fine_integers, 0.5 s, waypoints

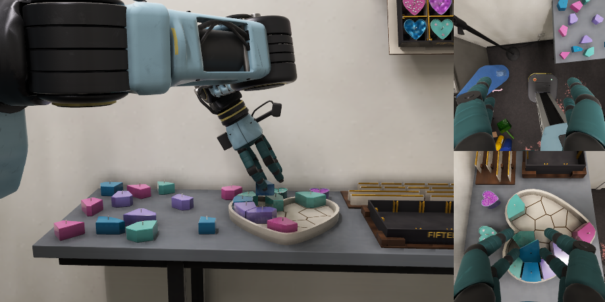R 596 -362 933, 6 -49 -87, -99 -12 0, 45, tips 19 -31 131, 19 30 131, -19 24 132, -19 -24 132. L 323 200 1214, 20 0 -98, 0 -100 0, 112, tips 19 66 131, 19 -66 131, -19 -66 131, -19 66 131. Base. Camera -357 -456 1197, 96 18 -22, 19 -98 -1
59595,-36170,93255,20518,-18196,5450,4499,1858,-3083,13082,1857,3036,13082,-1857,2387,13212,-1857,-2351,13174,32263,20028,121403,-31249,67,-3122,11170,1857,6611,13104,1857,-6609,13104,-1857,-6608,13104,-1857,6615,13101,0,0,0

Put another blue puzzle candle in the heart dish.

59802,-35840,90034,20523,-18184,5452,4520,1858,-3095,13084,1857,3033,13059,-1857,1307,12984,-1857,-1143,12872,32280,20035,121395,-31249,67,-3112,11170,1857,6611,13104,1857,-6609,13104,-1857,-6608,13104,-1857,6615,13101,-10,5,1
